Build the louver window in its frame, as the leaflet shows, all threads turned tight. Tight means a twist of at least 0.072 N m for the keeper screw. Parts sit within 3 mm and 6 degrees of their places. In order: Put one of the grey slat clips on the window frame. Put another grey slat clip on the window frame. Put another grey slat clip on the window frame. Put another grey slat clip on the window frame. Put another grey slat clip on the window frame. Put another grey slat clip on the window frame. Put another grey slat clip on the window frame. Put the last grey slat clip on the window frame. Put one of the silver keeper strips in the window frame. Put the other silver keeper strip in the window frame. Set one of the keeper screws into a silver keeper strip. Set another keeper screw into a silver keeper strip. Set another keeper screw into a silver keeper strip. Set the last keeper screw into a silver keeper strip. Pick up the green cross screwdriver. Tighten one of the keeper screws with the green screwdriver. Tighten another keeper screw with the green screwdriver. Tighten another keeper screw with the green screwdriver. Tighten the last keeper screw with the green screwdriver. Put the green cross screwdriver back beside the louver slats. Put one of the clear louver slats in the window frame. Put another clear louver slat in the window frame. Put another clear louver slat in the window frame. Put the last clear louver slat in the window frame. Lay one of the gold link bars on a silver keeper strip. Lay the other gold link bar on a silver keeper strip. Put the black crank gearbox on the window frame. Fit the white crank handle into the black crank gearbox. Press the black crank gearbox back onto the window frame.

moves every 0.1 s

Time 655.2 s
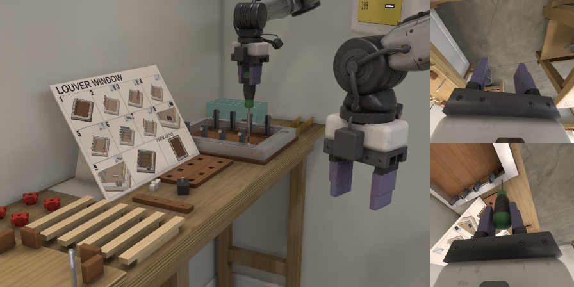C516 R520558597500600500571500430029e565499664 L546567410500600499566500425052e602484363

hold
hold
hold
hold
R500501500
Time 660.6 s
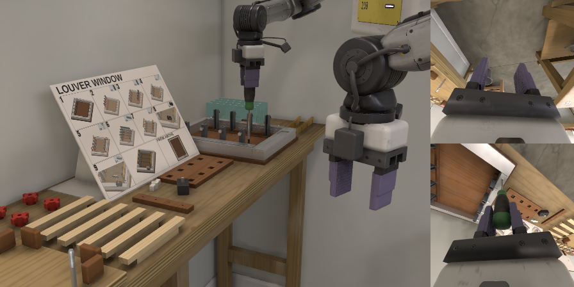C516 R520559596501600500524499403029e566502663 L546567410500600499566500425052e602484363

R500503500500505500500
R501502499501506501500
R501503499501506501500
R500503500500506500500
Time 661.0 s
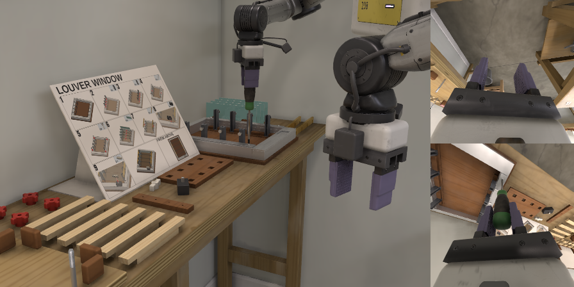C516 R520559596500600500516500401029e566502663 L546567410500600499566500425052e602484363

R500503500500506500500
R500502500500505500500
R500502500500503500500
hold
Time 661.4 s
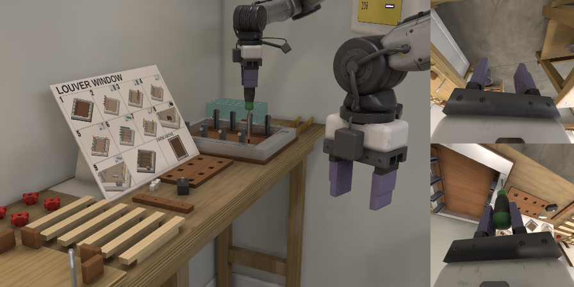C516 R520559596501600500509500400029e566502663 L546567410500600499566500425052e602484363

hold
hold
R502503500500502501500
R502503500500505501500
R500503500500506500500
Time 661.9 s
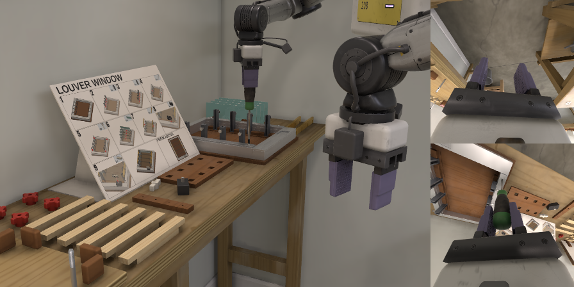C516 R520559596500600499506499400029e566501663 L546567410500600499566500425052e602484363

R498503499501505499500
R500503498501505500500
R502502500500506501500
R502502500500506501500
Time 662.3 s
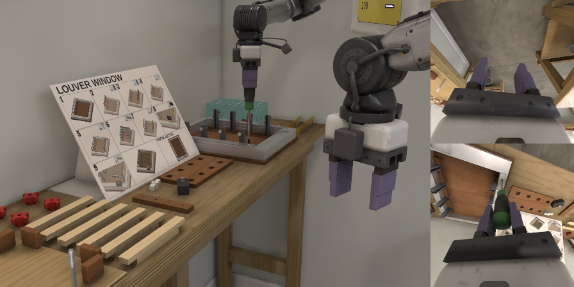C516 R520559596500600500497500400029e566502663 L546567410500600499566500425052e602484363

R500503500500505500500
R499503500500505499500
R500503500500505500500
R500503500500503500500
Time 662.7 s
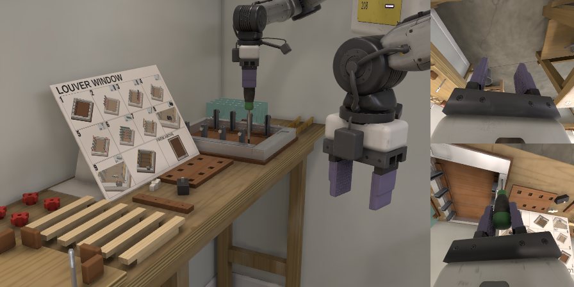C516 R520559596500600500490500401029e566503663 L546567410500600499566500425052e602484363

hold
hold
hold
R502503500500501501500
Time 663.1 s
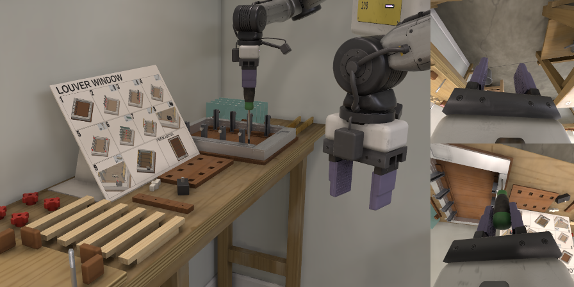C516 R520559596501600500489500401029e566503663 L546567410500600499566500425052e602484363

R500502500500503500500
R500502500500505500500
R500503500500506500500
R500503500500506500500
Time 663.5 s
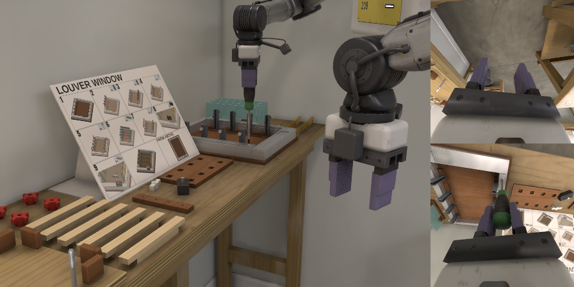C516 R520559596500600500483500401029e566502663 L546567410500600499566500425052e602484363

R500503500500506500500
R500503498501506500500
R502503498501506501500
R502502500500506501500
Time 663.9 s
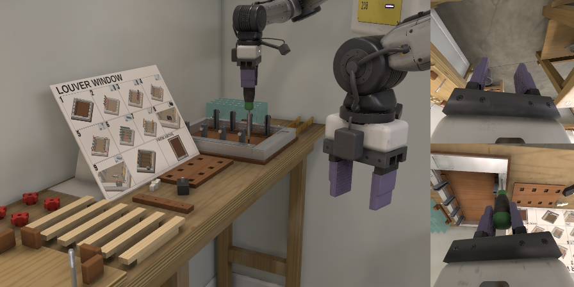C516 R520559596500600500474501403029e566504663 L546567410500600499566500425052e602484363

R500503501499506500500
R500503500500506500500
R500503500500506500500
R500503500500506500500
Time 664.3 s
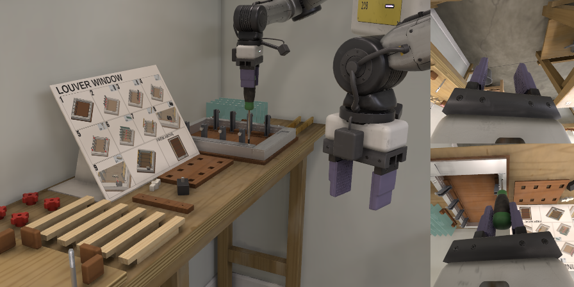C516 R520559596500600500466500406029e566503663 L546567410500600499566500425052e602484363

R500503500500506500500
R500502500500506500500
R500502500500506500500
R500503500500506500500
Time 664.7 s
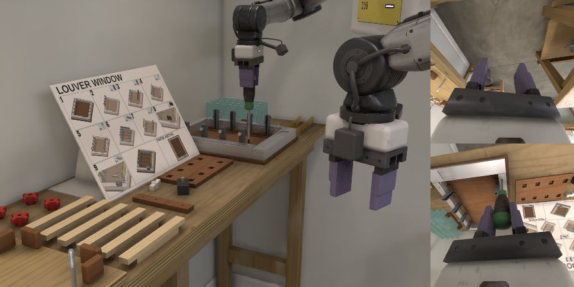C516 R520559596501600499458500409029e566503663 L546567410500600499566500425052e602484363

R502503500500507501500
R502503500500507501500
R500502500500506500500
R499503498501506499500
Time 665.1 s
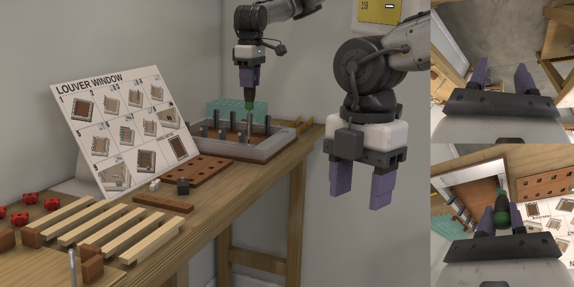C516 R520559597500600499450499414029e566502663 L546567410500600499566500425052e602484363

R500503498501506500500
R500502499500506500500
R500502501499506500500
R500503499500506500500
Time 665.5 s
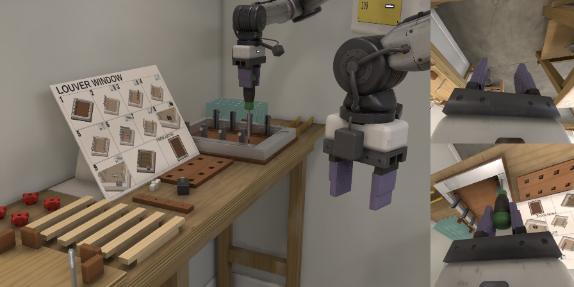C516 R520559596501600500442500418029e566504663 L546567410500600499566500425052e602484363

R502503499500506501500
R502503499500506501500
R500502501499506500500
R499502499500506499500
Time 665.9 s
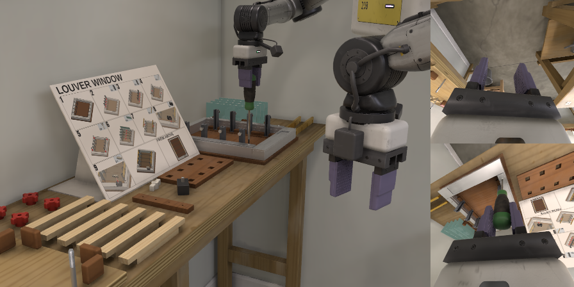C516 R520559596500600500435500424029e566504663 L546567410500600499566500425052e602484363

R500503499500506500500
R500502499500506500500
R500502501499506500500
R500503499500506500500
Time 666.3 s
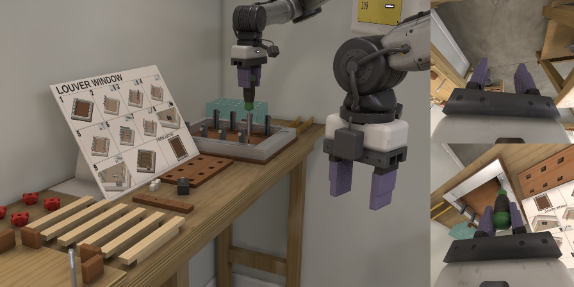C516 R520560596501600500429500430029e566504663 L546567410500600499566500425052e602484363

R502503499500506501500
R502503499500506501500
R500503501499506500500
R498503499500506499500
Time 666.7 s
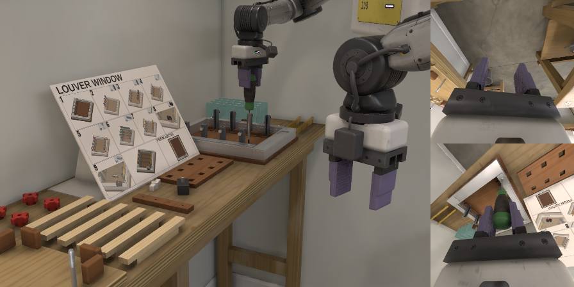C516 R520560596500600500424500435029e567504663 L546567410500600499566500425052e602484363

R500503499500504500500
hold
hold
hold
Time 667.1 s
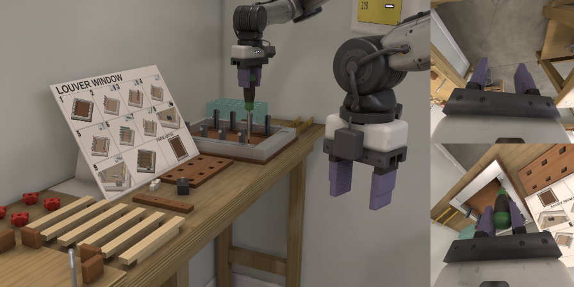C516 R520560596500600500421500439029e567504663 L546567410500600500566500425052e602484363

hold
R500502499500502500500
R500502499500505500500
R500503499500506500500
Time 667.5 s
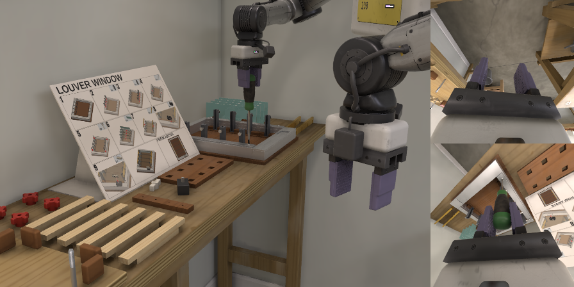C516 R520560596500600500419500441029e567505663 L546567410500600499566500425052e602484363

R500503500499506500500
R500502500499506500500
R500502499500506500500
R500503499500507500500
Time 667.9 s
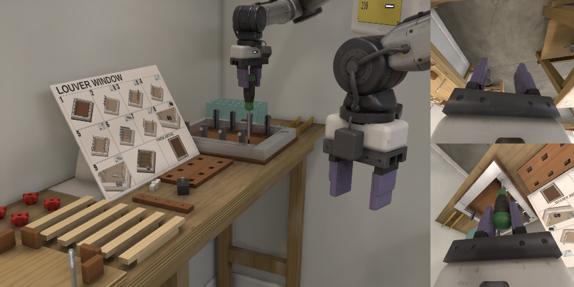C516 R520560596501600500415500448029e567505663 L546567410500600499566500425052e602484363

R500503499500506500500
R501503500499504501500
hold
R501503500
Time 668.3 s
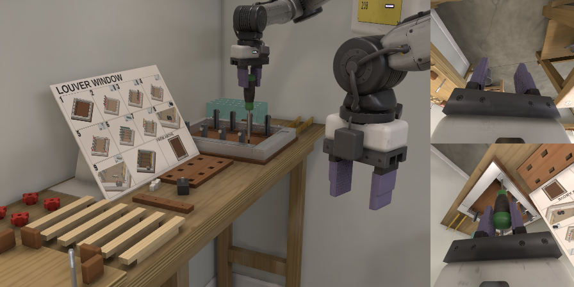C516 R520560597500600500412500453029e567504663 L546567410500600499566500425052e602484363

hold
hold
R500503499500502500500
R500503499500504500500
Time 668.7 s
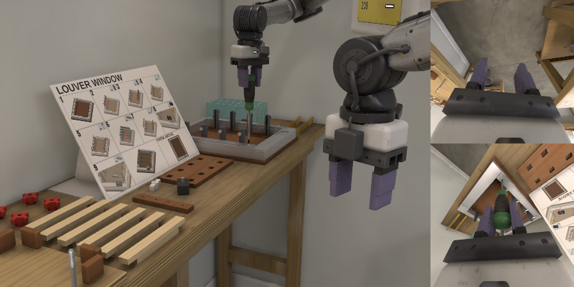C516 R520560597500600500411500454029e567505663 L546567410500600499566500425052e602484363

R500503499500505500500
R500502499500506500500
R500503499500507500500
R500503499500507500500
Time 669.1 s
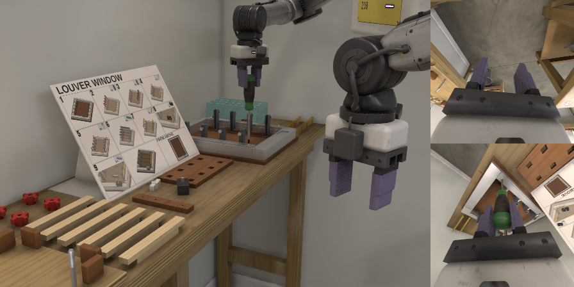C516 R520560596500600500408500461029e567506663 L546567410500600499566500425052e602484363

R500503500499506500500
R501502500499506501500
R501502499500507501500
R500503499500507500500
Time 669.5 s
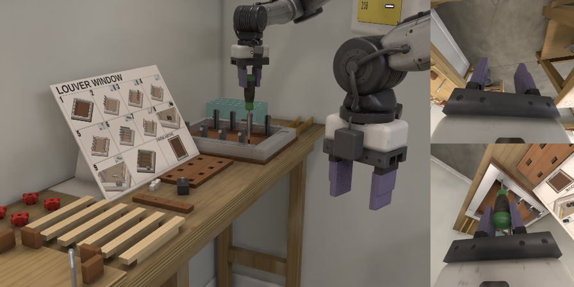C516 R520560596500600500405500469029e567505663 L546567410500600499566500425052e602484363

R500503499500506500500
hold
hold
R500503499
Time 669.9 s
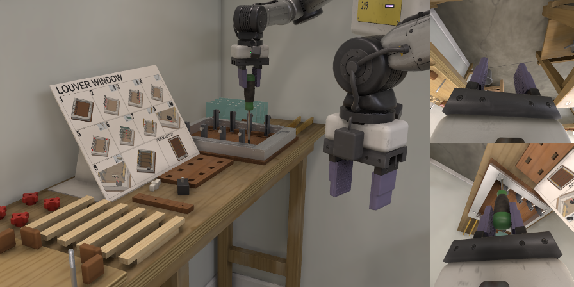C516 R520560596500600500404500473029e567506663 L546567410500600499566500425052e602484363

hold
hold
hold
hold
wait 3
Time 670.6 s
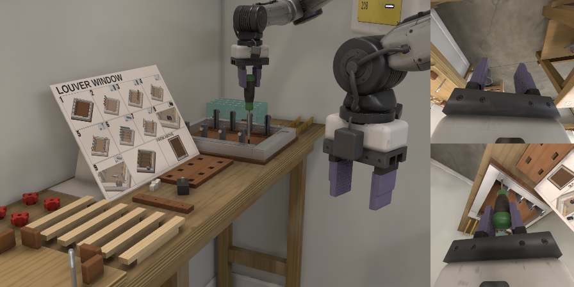C516 R520560596500600500404500474029e567506662 L546567410500600499566500425052e602484363

hold
hold
hold
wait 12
R500503500499502500500
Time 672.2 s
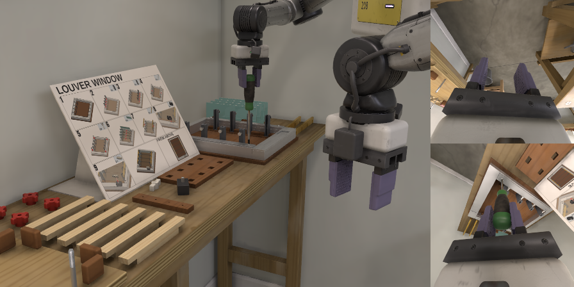C516 R520560596500600500404500474029e567506662 L546567410500600499566500425052e602484363

R500502500499504500500
R500503499500506500500
R500503499500506500500
hold
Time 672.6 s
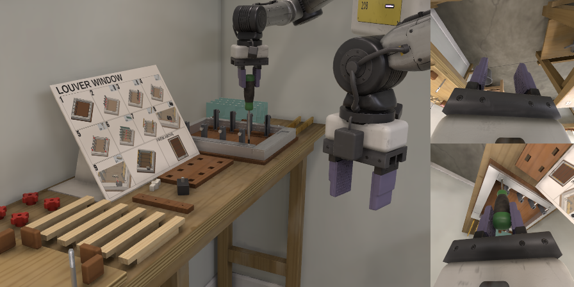C516 R520560596500600500402501480029e567506662 L546567410500600499566500425052e602484363

R501502500499503501500
R501502499500503501500
R500503499500503500500
R499503499
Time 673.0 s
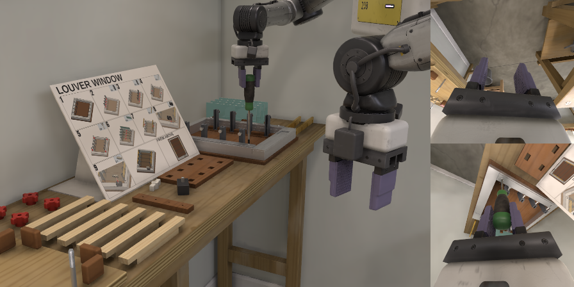C516 R520560596500600500401500483029e567506662 L546567410500600499566500425052e602484363

R500502500499502500500
R501502500499503501500
R501503500
R500503499500502500500
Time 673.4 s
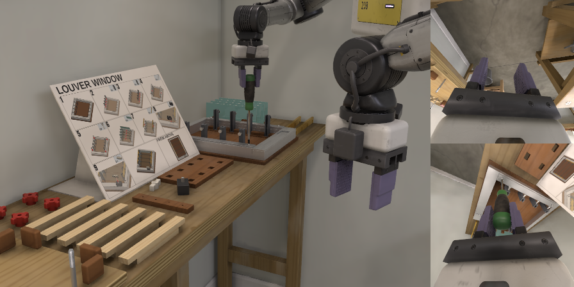C516 R520560597500600500401500485029e568505663 L546567410500600499566500425052e602484363

R500503499500503500500
hold
R499502499500503500500
R499503499500504500500
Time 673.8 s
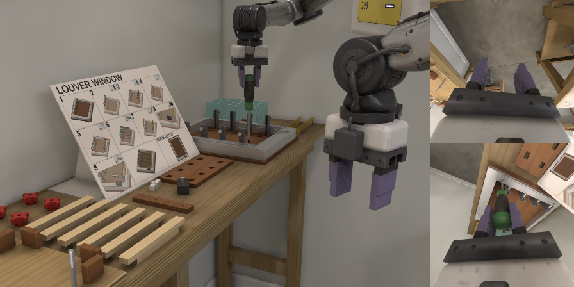C516 R520560596501600500401501489029e567507662 L546567410500600499566500425052e602484363

R499503499500505500500
R501502500499506501500
R501502500499506501500
R501503499500504501500
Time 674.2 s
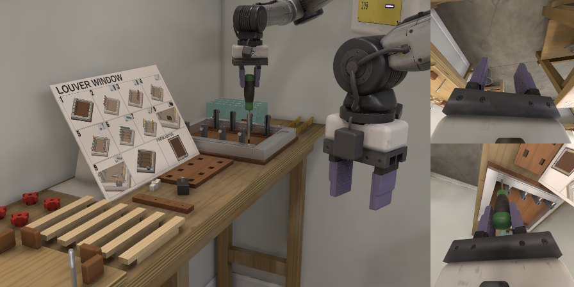C516 R520560597500600500400500496029e568506663 L546567410500600500566500425052e602484363

R499503499500503500500
R499503499500503500500
hold
R501502501499503501500
